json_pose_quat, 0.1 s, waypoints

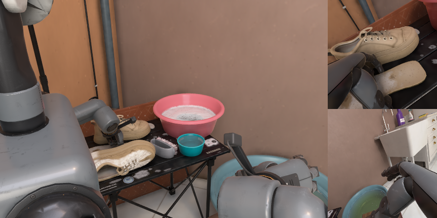R 465 -86 763, 32 78 -53, 94 -32 10, 96, tips 17 -13 122, 29 106 123, 6 107 125, -18 107 121. L 330 587 471, 22 -2 -97, -4 -100 1, 35, tips 17 -11 113, 27 -82 114, 6 -44 75, -13 -40 67. Camera 87 -448 1124, 35 84 -42, 92 -40 -3
{"right": {"position": [0.465, -0.086, 0.763], "rotation": [0.244, -0.697, -0.531, -0.416], "gripper": 0.096, "thumb": [0.017, -0.013, 0.122], "index": [0.029, 0.106, 0.123], "middle": [0.006, 0.107, 0.125], "ring": [-0.018, 0.107, 0.121]}, "left": {"position": [0.330, 0.587, 0.471], "rotation": [0.009, 0.993, -0.018, 0.113], "gripper": 0.035, "thumb": [0.017, -0.011, 0.113], "index": [0.027, -0.082, 0.114], "middle": [0.006, -0.044, 0.075], "ring": [-0.013, -0.040, 0.067]}}

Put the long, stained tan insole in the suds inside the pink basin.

{"left": {"position": [0.329, 0.588, 0.467], "rotation": [0.011, 0.993, -0.017, 0.112], "gripper": 0.030, "thumb": [0.017, -0.016, 0.108], "index": [0.027, -0.077, 0.109]}}
